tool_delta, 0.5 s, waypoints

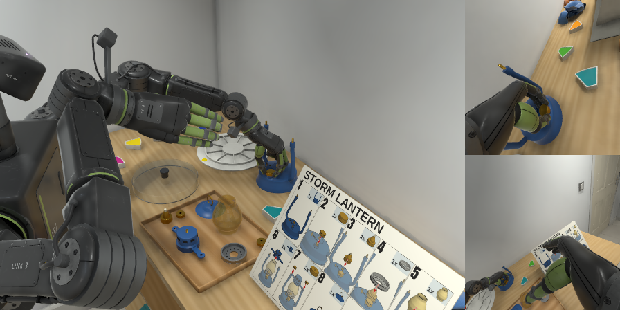R -91 418 806, 29 60 75, 94 -2 -35, 96, tips 15 -12 123, 21 106 124, 4 106 125, -13 107 122, -28 104 102. L 93 809 1210, 1 100 0, -97 1 23, 16, tips 16 -33 124, 24 -63 125, 7 -64 124, -10 -41 56, -22 -40 52. Base. Camera 870, -1 53 85, 100 2 0

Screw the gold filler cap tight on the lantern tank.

R500500501500500500500 L500501505499500519484t503474490i498511496m499511496r499499499l500499499 B500500500
